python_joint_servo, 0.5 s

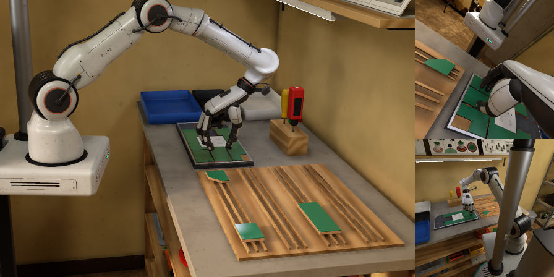R joints -24 47 73 -29 118 155, 533 232 62, -1 0 -100, -99 -11 1, 38, tips 21 37 176, 34 96 178, 9 96 178, -14 57 94, -30 55 85. Torso joints 554. Base. Camera 444 -1566 726, 3 94 -34, 100 -2 3
arm.servo_j([-0.416, 0.821, 1.278, -0.507, 2.053, 2.713])
arm.gripper.move(0.038)
arm.move_thumb(0.021, 0.037, 0.176)
arm.move_index(0.034, 0.096, 0.178)
arm.move_middle(0.009, 0.096, 0.178)
arm.move_ring(-0.014, 0.057, 0.094)
arm.move_little(-0.030, 0.055, 0.085)
torso.move(0.554)
base.move(0.000, 0.000, 0.000)

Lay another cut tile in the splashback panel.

arm.servo_j([-0.269, 0.667, 1.507, -0.586, 1.966, 2.579])
arm.move_thumb(0.022, 0.037, 0.177)
arm.move_middle(0.009, 0.095, 0.177)
arm.move_little(-0.030, 0.056, 0.085)
